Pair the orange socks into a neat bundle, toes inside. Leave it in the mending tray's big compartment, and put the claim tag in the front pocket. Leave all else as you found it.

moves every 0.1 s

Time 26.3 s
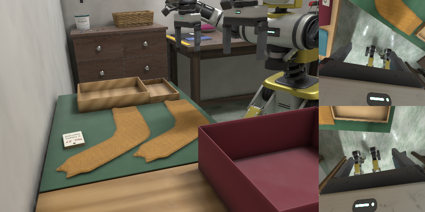C521 R526551530500600500449500586110e520507601 L556543446500600500449500586110e625499430

hold
B503500504
B511500513
B522500526
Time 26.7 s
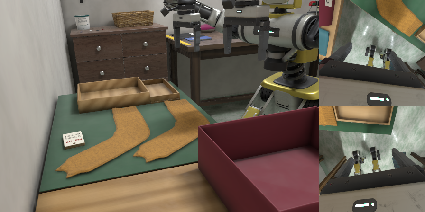C521 R524551526500600500447500585110e518507598 L556543443500600500447500585110e625499429

B534501538
L500501499 B543502550
R500500498 B551503560
R500500498 L501500499 B557504567
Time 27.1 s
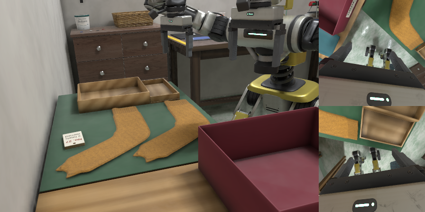C521 R512551499500600500434500575110e497507573 L557543422500600500434500575110e628499420

B562504572
B564504575
B565504576
B563505574
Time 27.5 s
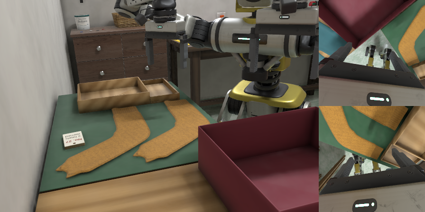C521 R503551457500600500419500559110e472507527 L564543393500600500419500559110e633499407

B560504570
L501500500 B554504564
B547503556
B539502546
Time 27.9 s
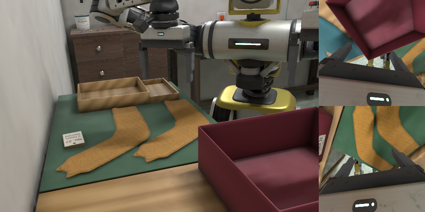C521 R503551423500600500410500543110e460507483 L575543371500600500410500543110e641499397

B529501534
L499500501 B518500522
R500499502 L499499501
B501500496
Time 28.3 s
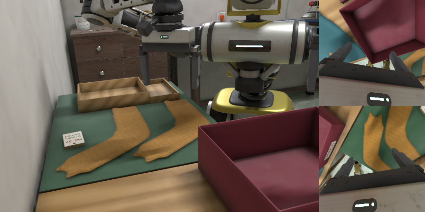C521 R504551413500600500407500538110e457507466 L579543365500600500407500538110e644499394

B499500484
B500500473
R499501500 L499501500 B500500463
R499501501 B501500454
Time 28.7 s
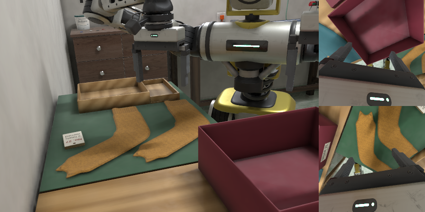C521 R498551420500600500411500546110e456507476 L568543365500600500411500546110e637499389

R499500501 L499500500 B501500445
B501500437
L499500500 B500500431
B500500426
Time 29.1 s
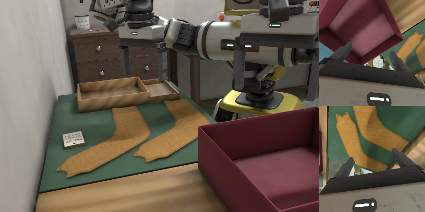C521 R486551436500600500422500562110e456507498 L544543369500600500422500562110e618499379

B500500423
B500500421
B500500420
R500500501 B500500421
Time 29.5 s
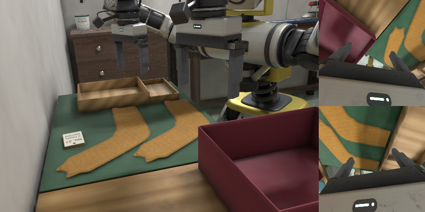C521 R477551459500600500439500579110e462507525 L517543379500600500439500579110e591499372

B500500425
R500500500 B500500429
B500500435
B500500442
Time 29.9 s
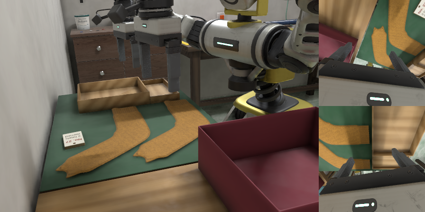C521 R474551479500600500457500590110e473507549 L496543393500600500456500590110e566499371

B500500450
B500500459
R500500499 B500500469
L501500499 B500500480
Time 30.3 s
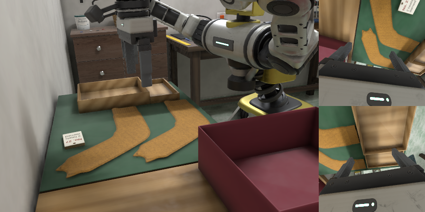C521 R474551490500600500466500594110e482507561 L487543402500600500466500594110e552499373

B500500491
R500500499
hold
hold
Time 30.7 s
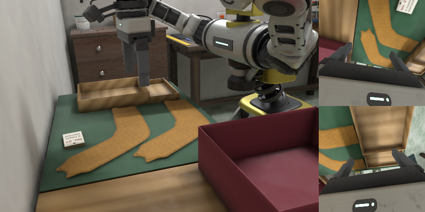C521 R474551491500600500468500595110e483507562 L486543403500600500468500595110e550499373

hold
R499502497500505500460 L495503498500498500460
R498505493500511500460 L489506496499497501460
R497509488500519500460 L481511492498494502460
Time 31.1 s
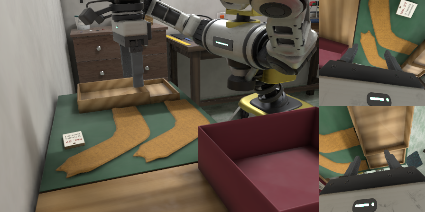C521 R473552489500600500479500598056e483507561 L483545402499600499465501594068e549500374

R496512484500526500464 L474515490498491503460
R495514481500530500500 L469518488498490504466
R495515480500532500500e496495481 L468518488498490504500
R495515480500533500500e497494481 L468518488498490504500e482506510
